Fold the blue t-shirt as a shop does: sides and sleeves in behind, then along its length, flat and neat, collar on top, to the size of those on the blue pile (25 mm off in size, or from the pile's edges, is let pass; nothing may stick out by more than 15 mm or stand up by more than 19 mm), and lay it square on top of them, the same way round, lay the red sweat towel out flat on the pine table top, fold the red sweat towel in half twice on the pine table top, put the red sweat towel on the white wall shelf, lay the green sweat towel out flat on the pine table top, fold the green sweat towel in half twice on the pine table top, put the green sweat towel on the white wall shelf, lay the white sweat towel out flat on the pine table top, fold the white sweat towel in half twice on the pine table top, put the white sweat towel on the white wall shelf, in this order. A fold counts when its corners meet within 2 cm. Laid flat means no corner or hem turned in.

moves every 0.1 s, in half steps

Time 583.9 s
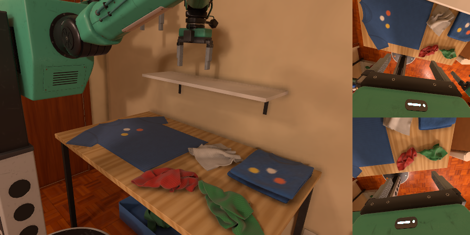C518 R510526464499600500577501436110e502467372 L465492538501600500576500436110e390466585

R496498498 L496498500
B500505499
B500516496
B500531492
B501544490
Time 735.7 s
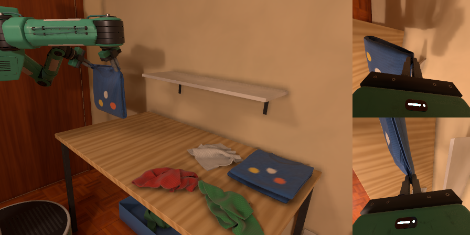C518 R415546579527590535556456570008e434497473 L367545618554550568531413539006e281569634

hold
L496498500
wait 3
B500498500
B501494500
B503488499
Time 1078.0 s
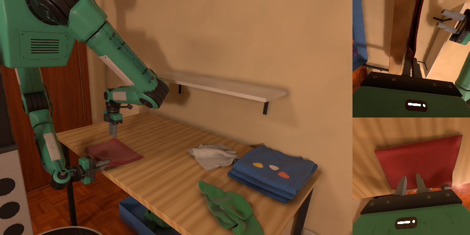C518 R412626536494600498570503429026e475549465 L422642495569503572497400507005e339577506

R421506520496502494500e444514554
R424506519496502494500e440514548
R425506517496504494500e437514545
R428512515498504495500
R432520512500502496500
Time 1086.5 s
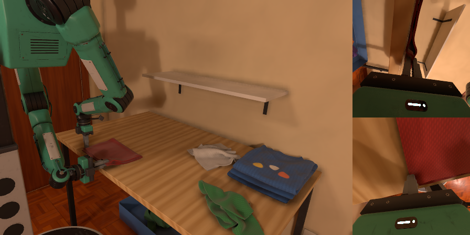C518 R376646541502600497566496425000e438560481 L421641497569503572497400507005e337577508

R494500493e501500498
R495502491
R497500492
R498500495
hold
hold
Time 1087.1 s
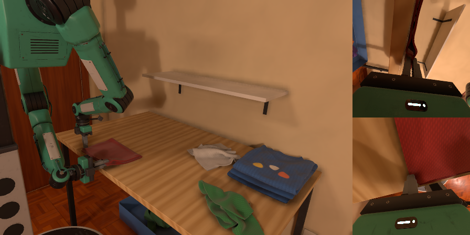C518 R375646540501600496566496425000e438560481 L421641497569503572497400507005e337577508

R499496497500498500530
R499490497500494500500
R499484497501490498500
R501480498503488499500
R501484498502482501500
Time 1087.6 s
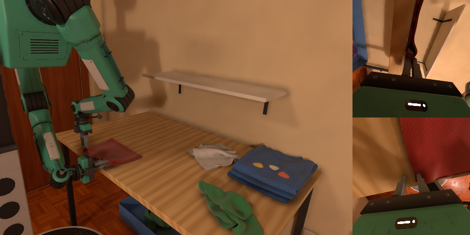C518 R375643539502600497571497429030e440559481 L421641497569503572497400507005e337577508

R501486498500476500500
R499490497500468500500
R497490497500464500500
R500492496499462502500e514482517
R499492497499462502500
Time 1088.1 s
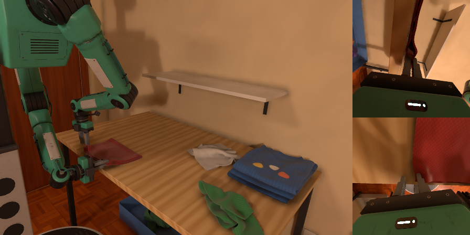C518 R375640539502600498589497454030e443556484 L420641497569503572497400507005e337577508

R500494496501462503500
R500494496501462503500
R500494496500462500500
R498494495500462500500
R498494495499462502500e511484516
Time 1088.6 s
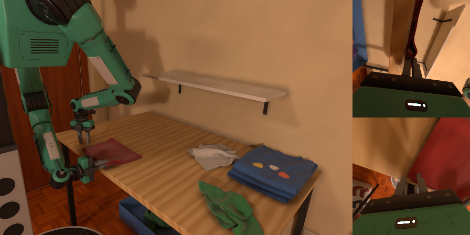C518 R375639538501600500599499488030e446553487 L421641497569503572497400507005e337577508

R500496496499462502500
R498498495499462502500
R498498495499462502500
R498498495500462500500
R499498497500462500500e505482518
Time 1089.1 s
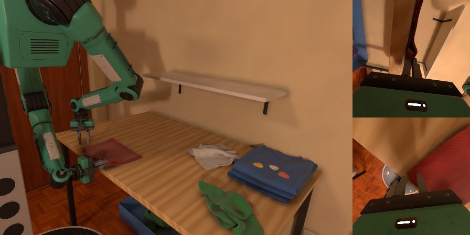C518 R375639537500600500597500525030e448549490 L421641497569503572497400507005e337577508

R499498497500462500500
R499498497500462500500
R499498497500460500500
R497498497500462500500
R498500495500462500500
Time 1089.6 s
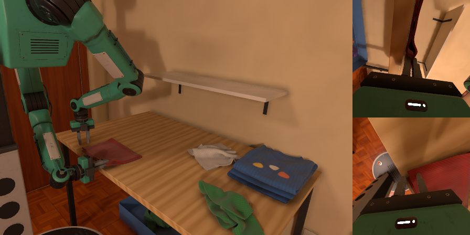C518 R375639536500600500581500558030e449545494 L421641497569503572497400507005e337577508

R500500496500462500500e500482515
R499500497500462500500e500488511
R499500497500462500500e500506496
R497500497498462499500
R497500497500464500500
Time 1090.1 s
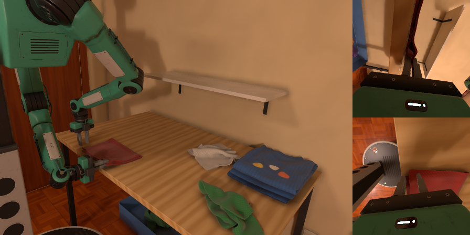C518 R375639536500600500555500584030e449543496 L421641497569503572497400507005e337577508

R499500497500470500500
R499500497500478500500e501506494
R499500497500488500500
hold
hold
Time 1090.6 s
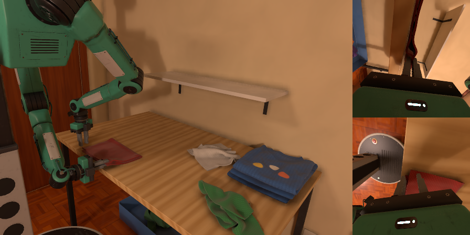C518 R375639535500600500540500592030e449544496 L421641497569503572497400507005e337577508

hold
R500500491500504500497
R499502482500508500500
R500506474500512500497
R500508470500514500500
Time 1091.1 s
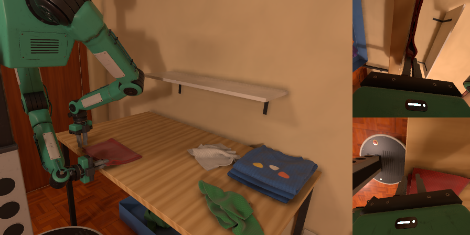C518 R375641531500600500546500589024e450545494 L421641497569503572497400507005e337577508

R501508472500514500497
R500508476500514500500
R501508483500512500497 L498500499
R500508491500510500500
R500510496500506500497
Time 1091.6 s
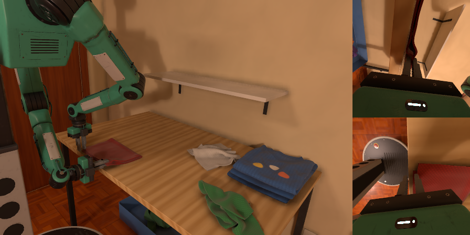C518 R375643527500600500555501583015e451548490 L420642497569503572497400507005e337577508

R499510497
R499510497501500498497
R498510499
R498508499500500500497
R499504497
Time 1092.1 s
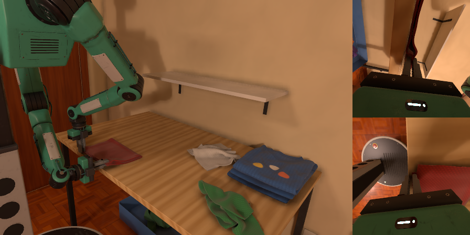C518 R375645527500600500556500583009e450549489 L420642497569503572497400507005e337577508

R499504497500500500497
hold
R499502497500498500497
hold
hold
L501498498
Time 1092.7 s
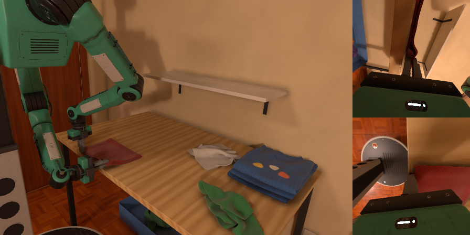C518 R375646527500600500555500583000e450549489 L420642497569503572497400507005e337577508

L502498496501500503500
L504498495
L505498493502500501500
L506500492502500501500
L506500492
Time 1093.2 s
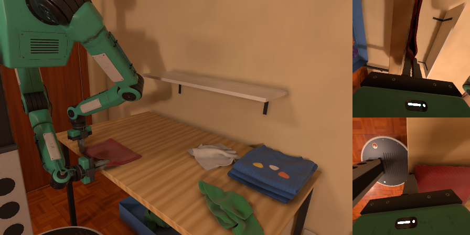C518 R375646527500600500555500583000e450549489 L422642496569503572498400506005e338577507

L505498493501500503500
L503498493
L506498492502500501500
L506498492504500502500
L505498493
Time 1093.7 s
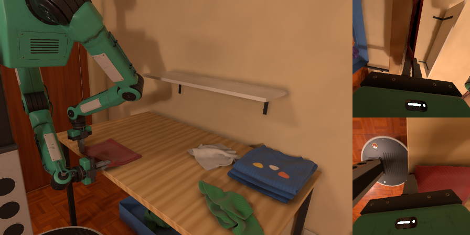C518 R375646527500600500555500583000e450549489 L423642495569503573500400505005e340576505

L505498493
hold
hold
hold
R498500499
R498496499
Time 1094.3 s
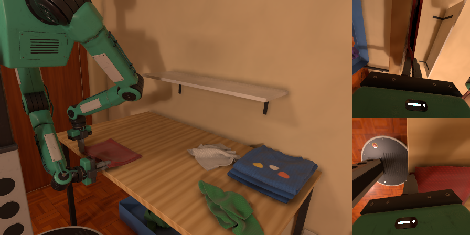C518 R375645527501600500555500583000e450549489 L424642494569504573500400505005e341576504

R498494499
R497492497
R495494496
R495496496 L498500499
R494498493
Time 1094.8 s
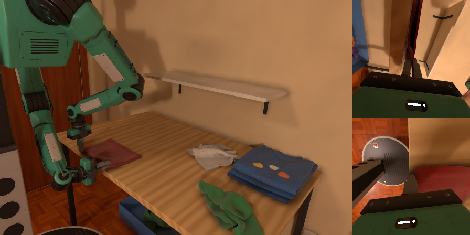C518 R374644526500600500555500583000e450549489 L424642494569503572500400505005e341576504

R494500493
R497504497
R498506499
R498506499
R498506499
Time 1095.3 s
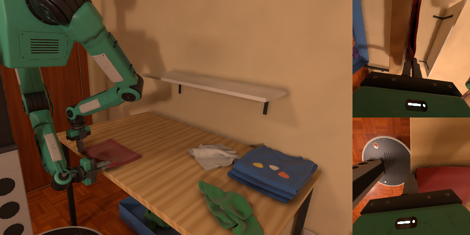C518 R374646526500600500555500583000e449550489 L424642494569503572500400505005e341576504

hold
R501500498
hold
hold
L501498498
L502498496
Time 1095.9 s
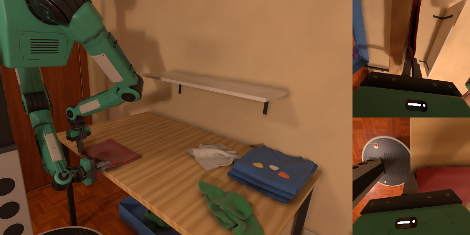C518 R374646526500600500555500583000e449550488 L424641494569503572500400505005e341576504

L502498495501502503500
L502500495503502503500
L502500496
hold
hold
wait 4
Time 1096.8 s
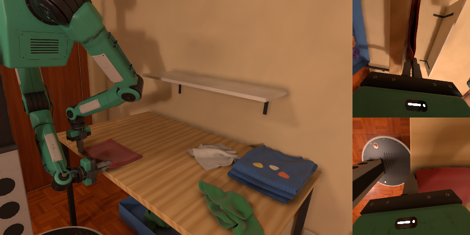C518 R374646526500600500555500583000e449550488 L425642493569504572501400504005e341576503

R498490499500500500538
R497480501500502500500
R498472504500506500500
R501468507500512500500
R502468510500520500500e514490504
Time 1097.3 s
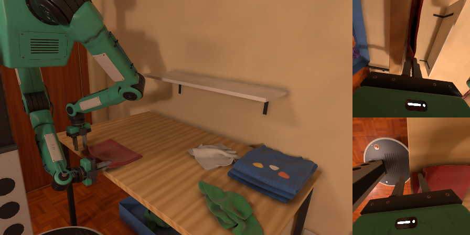C518 R374640527500600500559500581038e451549489 L425642493569504572501400504005e341576503

R506472511500528500500e513492501
R510474517500530500500
R513476521500530500500
R512484518500526500500
R510490513502518501500
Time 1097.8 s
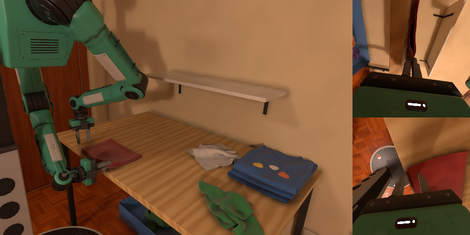C518 R377634531500600499578501563038e454548488 L425642493569504572501400504005e341576503

R506494507503510499500
hold
hold
hold
R494506493500492500497
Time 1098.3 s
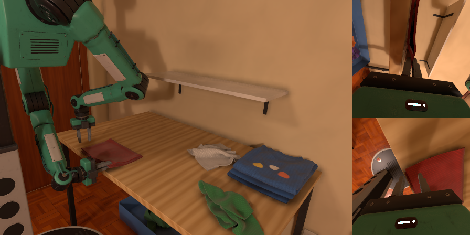C518 R378634532500600501580500560037e454548488 L425642493569504572501400504005e341576503

R490512487500486500500
R488518482500478500497
R488522477498472499500
R487524479498470499497
R490522483500472500500
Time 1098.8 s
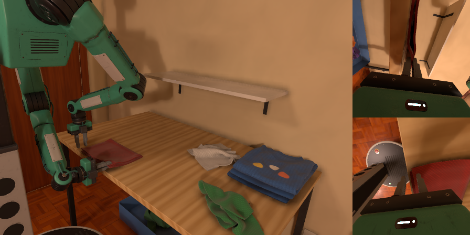C518 R375640528500600500564500577029e452549489 L425642493569504572501400504005e341576503

R493520486500478500497
R497520488500484500500
R498518490500490500497e495500502
R498516495e495500502
R498512499500498500497
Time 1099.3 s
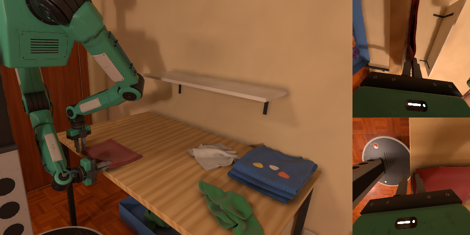C518 R374645526500600500556500583020e450549489 L425642493569504572501400504005e341576503

R499510497
R499506497500500500497
R499506497
R499506497500500500497
hold
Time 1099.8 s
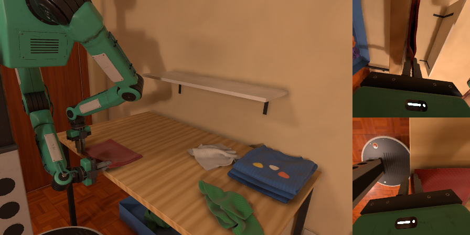C518 R374646526500600500555499583015e449550489 L425642493569504572501400504005e341576503

R497504497499500502497
hold
R499504497500500500497
L499498497502500501509
R497504497497500501497
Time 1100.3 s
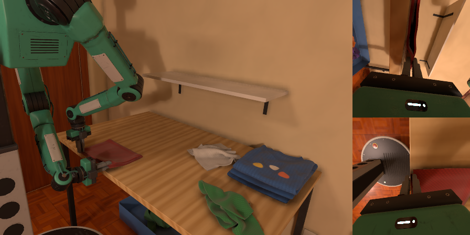C518 R374646526500600501555499583001e450550489 L425642493569503572502400503006e341576503

L500498500500500500509
hold
L498500499500500500509
hold
L499498497
hold
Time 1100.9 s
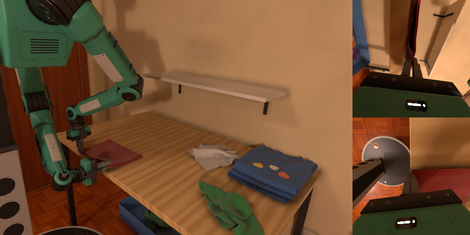C518 R374646526500600500555500583000e449550489 L425642493569504572502400504007e341576503

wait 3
R496504498
R496504500
R493504501
R492504503
R494504504
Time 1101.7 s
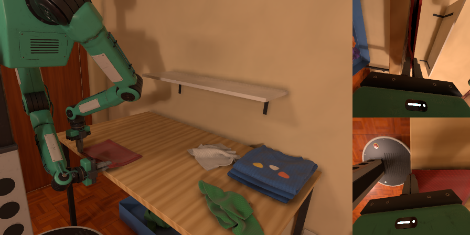C518 R373646526500600500555500583000e448550489 L425642493569504572502400504007e341576503

R494504504
R493504506502500501500
hold
R494504504
hold
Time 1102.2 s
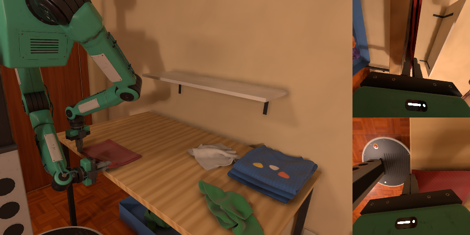C518 R373646527501600500555500583000e448550490 L425642493569504572502400504007e341576503

R495504502
L501498498
hold
L501498498500500500492
hold
L501498498501500498497
hold
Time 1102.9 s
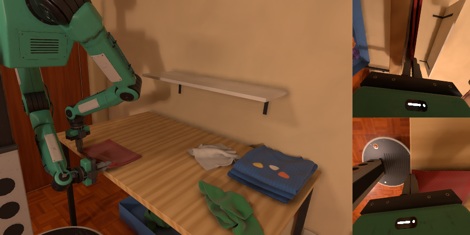C518 R373646527501600500555500583000e447550490 L425642493569503573501400503005e342576503

L502498496500502500500
hold
hold
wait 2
R495496502501500503538
R495484502
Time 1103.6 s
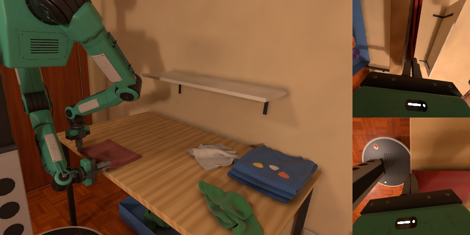C518 R372645527500600500555500583001e448550490 L425642493569504572501400504005e341576503

R498474505500504500500
R504468506500510500500
R508466508500520500500
R511470509500528500500
R514472513502532501500e517494496
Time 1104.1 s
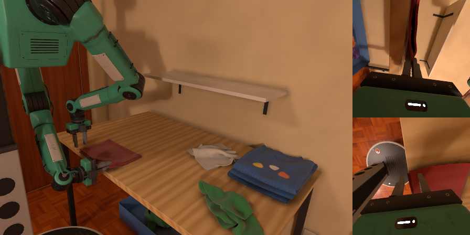C518 R374637529500600500566500575038e451548489 L425641493569504572501400504005e342576503

R518478514502532501500
R519484512500526500500
R513490510500518500500
R507494505500510500500
hold
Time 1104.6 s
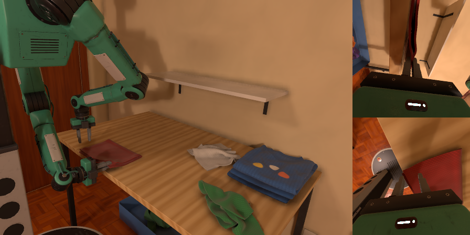C518 R378634533499600500581501559038e454548488 L425642493569504572501400504005e342576503

hold
hold
R513492506500506500500
R532484512500516500500
R555476515500526500500
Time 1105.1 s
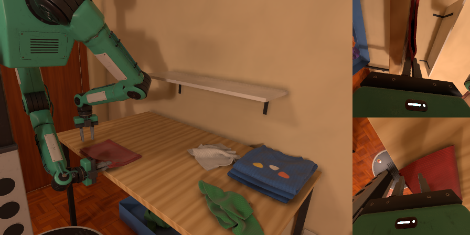C518 R383632534499600500585501552038e457547487 L425642493569504572501400504005e342576503

R570472515497532501500
R577472514497536501500
R576476511497536501500e550484476
R571482507497536501500e546486474
R569486502500536500500e542492468
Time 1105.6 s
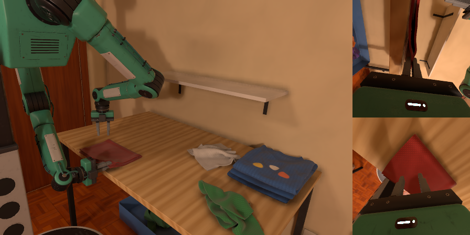C518 R403626538498600498598503521038e470544480 L425642493569504572501400504005e342576503

R568492495500536500500e541494461
R569496491499536502500 L498498499
R571502487498536504500
R572504481498536504500
R571504477499536502500
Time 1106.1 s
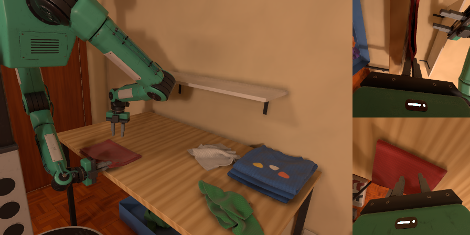C518 R423626534495600498599505487038e481543468 L425642493569504572501400504005e341576503

R570506474499536502500
R571508472499536502500e532494446
R567510470499536502500e532492446
R562512468501536503500
R556516466500534504500
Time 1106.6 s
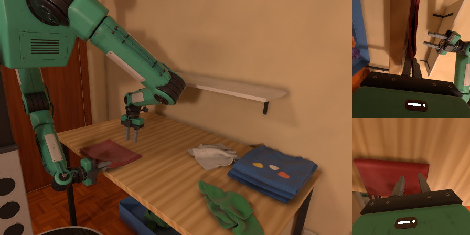C518 R442629526491600500588507454038e489542452 L425642493569504572501400504005e341576503

R553528464500534504500
R546540465500532504500
R537540470500526504500
R525530478501520503500
R512516488
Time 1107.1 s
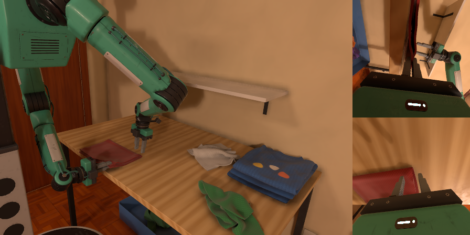C518 R452638519487599502574511434038e490544439 L425642493569504572501400504005e341576503

hold
hold
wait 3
R496498500
R495498502
hold
